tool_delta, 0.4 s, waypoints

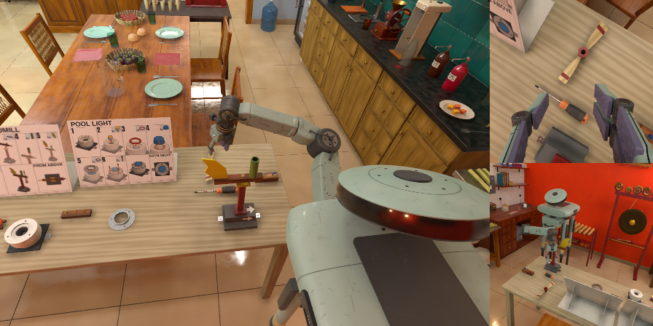R -60 792 816, -18 96 19, 78 2 62, 60. Base. Camera 1020, 5 73 68, 100 -7 0

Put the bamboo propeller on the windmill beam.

R558521631480507555500 B500500500
